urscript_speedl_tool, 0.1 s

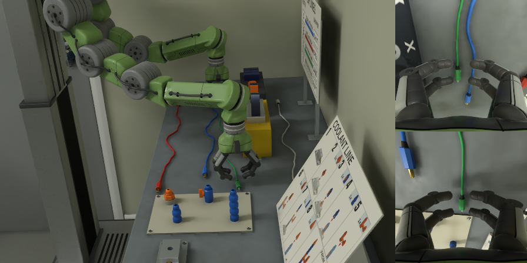R 56 773 1290, 0 100 0, 100 0 7, 28, tips 18 -22 131, 18 22 131, -18 22 131, -18 -22 131. L 25 772 1877, 0 100 0, -100 0 -1, 28, tips 18 22 131, 18 -22 131, -18 -22 131, -18 22 131. Base. Camera 1649, -3 43 90, 100 8 0

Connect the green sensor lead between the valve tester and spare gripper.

speedl(in_tool([0.004, -0.002, 0.004, 0.00, 0.00, 0.00]), a=5) # right
rq_move(199) # right
set_thumb([0.000, 0.000, 0.000]) # right
set_index([0.000, 0.000, 0.000]) # right
set_middle([0.000, 0.000, 0.000]) # right
set_ring([0.000, 0.000, 0.000]) # right
speedl(in_tool([-0.003, 0.002, -0.001, 0.00, 0.00, 0.00]), a=5) # left
rq_move(199) # left
set_thumb([0.000, 0.000, 0.000]) # left
set_index([0.000, 0.000, 0.000]) # left
set_middle([0.000, 0.000, 0.000]) # left
set_ring([0.000, 0.000, 0.000]) # left
set_base([0.000, 0.000, 0.00])
